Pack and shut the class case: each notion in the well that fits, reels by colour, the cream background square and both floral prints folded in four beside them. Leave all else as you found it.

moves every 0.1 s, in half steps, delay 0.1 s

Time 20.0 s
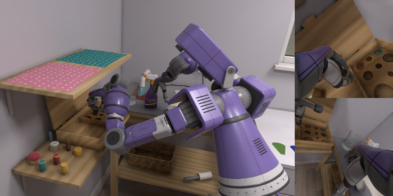C523 R523625543500600500441500580096t515488623i521606624m504606625r487607622e587583580 L441642534481598507592520466021t515473624i524437625m507437625r490458556e479642461

L505510572499494494500
L507510572499494494500
L509510572499496492500
L510510569499494492500
L510512567499494492500
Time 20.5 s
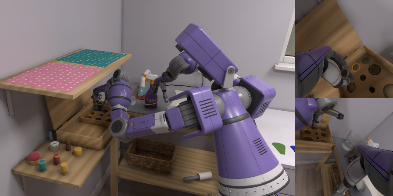C523 R523625543500600500441500580096t515488623i521606624m504606625r487607622e587583580 L443645554487599504595513470021t515473624i524437625m507437625r490458556e482641481

L510518567497496492500
L508524557497496494500
L506530542500498498500
L504530524
L502526512
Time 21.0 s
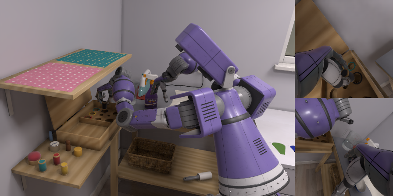C523 R523625543500600500441500580096t515488623i521606624m504606625r487607622e587583580 L446650569493600501596507474021t515473624i524437625m507437625r490458556e487637496

L501516504
hold
hold
hold
L500500502
L498502502502500500500t502489498r500499499
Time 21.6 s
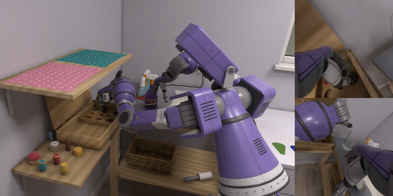C523 R523625543500600500441500580096t515488623i521606624m504606625r487607622e587583580 L446654571493600501596507474021t515473624i524437625m507437625r490458556e488639496

L498502502
L498504502
L498506502
L500508500
L500508500
